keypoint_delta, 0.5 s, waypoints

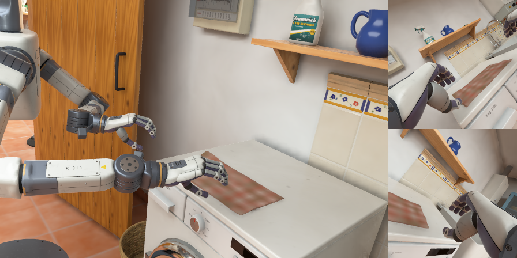R 94 409 744, 75 64 18, 62 -77 15, 45, tips 15 17 124, 21 77 125, 4 77 125, -12 77 122, -28 79 110. L -112 409 998, 76 65 8, -64 76 -7, 45, tips 15 -17 124, 21 -77 125, 4 -77 125, -12 -77 121, -27 -79 109. Base. Camera 1361, 4 33 94, 99 -11 0

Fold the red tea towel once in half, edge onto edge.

done
